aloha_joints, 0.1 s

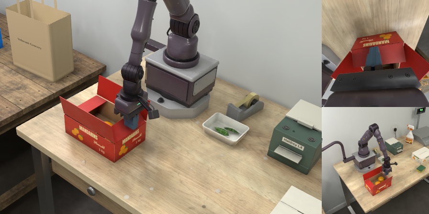R joints -6 32 5 123 -6 25 105, 329 57 111, 0 0 -100, 100 0 0, 0. Camera 1144 745 951, -66 -47 -59, -62 78 6
[-0.100, 0.564, 0.082, 2.146, -0.104, 0.435, 1.833, 0.00]

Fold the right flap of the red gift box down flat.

[-0.077, 0.610, 0.071, 2.146, -0.111, 0.389, 1.808, 0.01]
